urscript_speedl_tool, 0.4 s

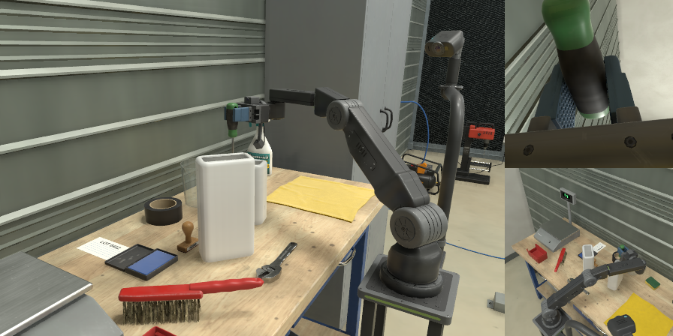R -57 193 1158, -74 -4 -67, 68 -1 -74, 29. Camera 520, 0 29 96, 100 -1 0

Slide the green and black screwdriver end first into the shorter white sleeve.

speedl(in_tool([0.168, -0.006, -0.006, 0.01, 0.05, 0.08]), a=5)
rq_move(255)
